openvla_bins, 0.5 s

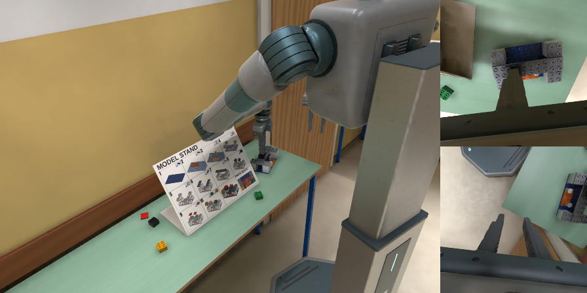R 432 -78 1303, 8 85 52, -89 -17 41, 39. L 204 22 1395, 8 85 51, 44 -49 75, 0. Base. Camera 853, -8 -85 -52

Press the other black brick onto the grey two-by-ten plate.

128 128 128 128 128 128 77 127 119 122 127 126 127 80 128 128 128
